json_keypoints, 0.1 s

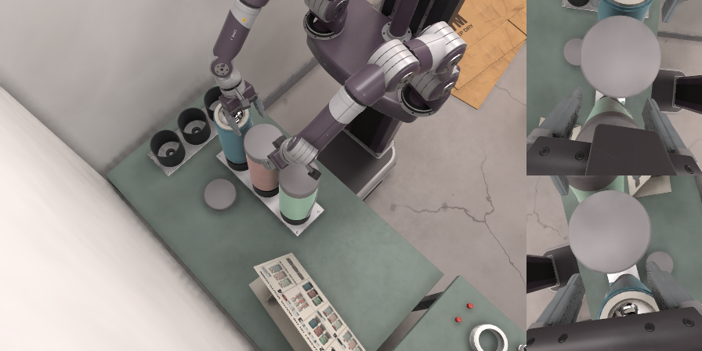R 449 -128 410, 4 42 -91, 100 -10 0, 84. L 465 9 413, -4 -42 -91, -100 9 0, 84. Base. Camera 810 362 1574, -22 -27 -94, -71 70 -4
{"right": {"points": [444.6, -179.0, 519.0, 397.6, -123.0, 410.6, 500.9, -133.3, 410.2]}, "left": {"points": [469.3, 59.6, 521.5, 413.1, 13.8, 412.8, 516.3, 4.0, 413.0]}, "base": [0.0, 0.0, 0.000]}

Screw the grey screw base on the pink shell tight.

{"right": {"points": [444.7, -179.4, 540.8, 397.5, -123.3, 432.5, 500.7, -133.5, 431.9]}, "left": {"points": [468.9, 59.9, 543.6, 412.9, 14.1, 434.8, 516.1, 4.4, 435.1]}, "base": [0.1, -0.2, 0.000]}
